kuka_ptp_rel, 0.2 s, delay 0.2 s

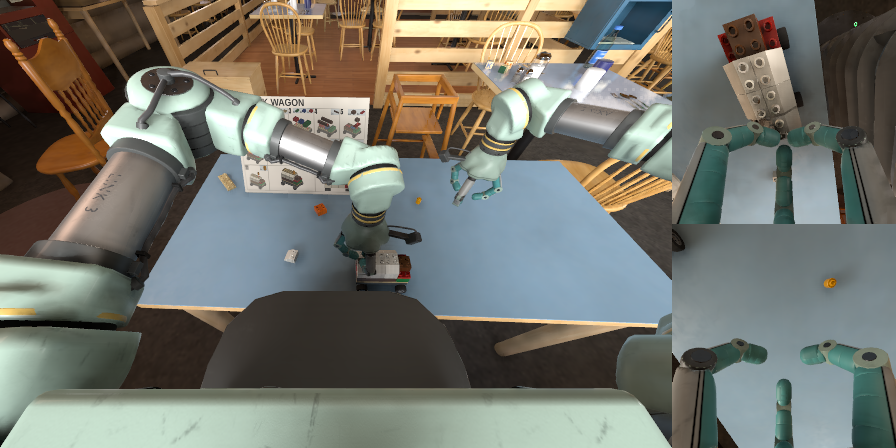R joints 102 51 -107 89 -113 98 -131, 535 -346 849, 0 0 -100, 73 -69 0, 40, tips 0 -28 133, 24 14 133, -25 14 133. L joints 100 4 -103 111 -109 88 -88, 356 -59 827, -3 0 -100, -97 -22 3, 10, tips 0 13 132, 11 -7 132, -12 -6 133. Torso joints 254. Base. Head 0 52. Camera 101 -2 1282, 62 0 -79, 0 -100 0

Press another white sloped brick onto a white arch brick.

L: PTP_REL {A1 0.46, A2 -0.84, A3 -0.35, A4 -0.04, A5 0.03, A6 -0.44, A7 -3.25}
L: GRIP(0.7)
L: SET_thumb({thumb_x 0.0, thumb_y -2.5, thumb_z 0.0})
L: SET_index({index_x -2.1, index_y 1.5, index_z 0.0})
L: SET_middle({middle_x 2.1, middle_y 1.0, middle_z 0.0})
